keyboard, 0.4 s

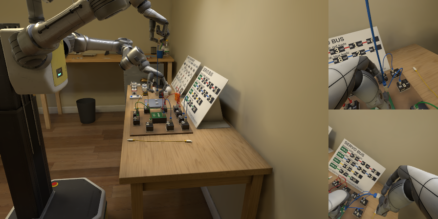R -25 80 1124, 0 100 0, 99 0 12, 0, tips 18 41 122, 20 64 124, 7 49 67, -11 47 61. L -36 342 1182, 2 92 -40, -100 -1 -9, 15, tips 16 -28 122, 18 -73 123, 7 -47 80, -11 -44 71. Base. Camera 1285, 0 35 94, 100 -1 0

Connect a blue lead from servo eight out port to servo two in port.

L> d1 s1 k1 x8 thumb 0 -5 0 index 0 5 0
